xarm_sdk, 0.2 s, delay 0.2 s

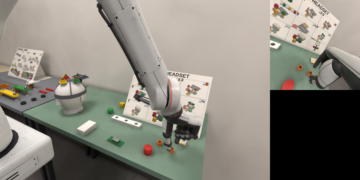R 489 -388 808, 2 -1 -100, 94 -34 3, 18, tips 21 38 177, 22 94 179, 9 62 106, -14 57 94, -30 56 84. Base. Camera -18 -454 1210, 84 41 -36, 45 -89 4
arm.set_servo_cartesian([488.6, -388.2, 807.7, 178.5, 0.1, 70.0])
arm.set_gripper_position(115)
arm.move_thumb(21.1, 38.3, 176.8)
arm.move_index(21.8, 94.0, 178.6)
arm.move_middle(8.9, 62.0, 105.7)
arm.move_ring(-13.9, 57.4, 93.8)
arm.move_little(-30.5, 55.8, 84.2)
base.move(0.0, 0.0, 0.0)

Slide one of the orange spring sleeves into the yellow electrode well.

arm.set_servo_cartesian([486.9, -384.9, 786.6, 178.5, 0.1, 70.0])
arm.set_gripper_position(75)
arm.move_thumb(21.1, 43.3, 176.8)
arm.move_index(21.8, 88.0, 178.6)
arm.move_middle(9.2, 61.7, 105.7)
arm.move_ring(-14.0, 57.6, 93.3)
arm.move_little(-30.2, 55.9, 83.7)
